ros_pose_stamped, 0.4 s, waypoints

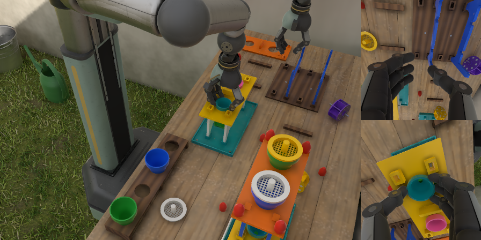R 428 -54 158, -2 1 -100, -96 27 2, 46, tips 0 -33 144, 23 21 147, 0 31 147, -23 23 147. L 552 265 196, -1 0 -100, 100 0 -1, 24, tips 0 22 145, 23 -20 146, 0 -20 146, -23 -20 146. Base. Camera 673 -855 943, -31 62 -72, 90 44 -1
right_pose: {position: {x: 0.4280, y: -0.0544, z: 0.1576}, orientation: {x: 0.605, y: -0.796, z: -0.009, w: 0.004}}
right_gripper: {position: 0.0463}
right_thumb: {thumb_x: 0.0000, thumb_y: -0.0325, thumb_z: 0.1444}
right_index: {index_x: 0.0230, index_y: 0.0211, index_z: 0.1466}
right_middle: {middle_x: 0.0000, middle_y: 0.0315, middle_z: 0.1467}
right_ring: {ring_x: -0.0230, ring_y: 0.0227, ring_z: 0.1468}
left_pose: {position: {x: 0.5522, y: 0.2652, z: 0.1960}, orientation: {x: -0.706, y: -0.709, z: 0.001, w: 0.004}}
left_gripper: {position: 0.0241}
left_thumb: {thumb_x: 0.0000, thumb_y: 0.0216, thumb_z: 0.1449}
left_index: {index_x: 0.0230, index_y: -0.0201, index_z: 0.1462}
left_middle: {middle_x: 0.0000, middle_y: -0.0202, middle_z: 0.1464}
left_ring: {ring_x: -0.0230, ring_y: -0.0202, ring_z: 0.1464}
base: {forward: 0.0000, left: 0.0000, turn_left: 0.000}

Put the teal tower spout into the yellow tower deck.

right_pose: {position: {x: 0.4281, y: -0.0547, z: 0.1569}, orientation: {x: 0.603, y: -0.798, z: -0.009, w: 0.005}}
right_gripper: {position: 0.0509}
right_thumb: {thumb_x: 0.0000, thumb_y: -0.0356, thumb_z: 0.1443}
right_index: {index_x: 0.0230, index_y: 0.0243, index_z: 0.1466}
right_middle: {middle_x: 0.0000, middle_y: 0.0348, middle_z: 0.1466}
right_ring: {ring_x: -0.0230, ring_y: 0.0263, ring_z: 0.1467}
left_pose: {position: {x: 0.5840, y: 0.3049, z: 0.1557}, orientation: {x: -0.708, y: -0.706, z: 0.012, w: 0.016}}
left_thumb: {thumb_x: 0.0000, thumb_y: 0.0219, thumb_z: 0.1448}
left_index: {index_x: 0.0230, index_y: -0.0204, index_z: 0.1460}
left_middle: {middle_x: 0.0000, middle_y: -0.0208, middle_z: 0.1462}
left_ring: {ring_x: -0.0230, ring_y: -0.0208, ring_z: 0.1459}
base: {forward: 0.0001, left: -0.0001, turn_left: 0.000}
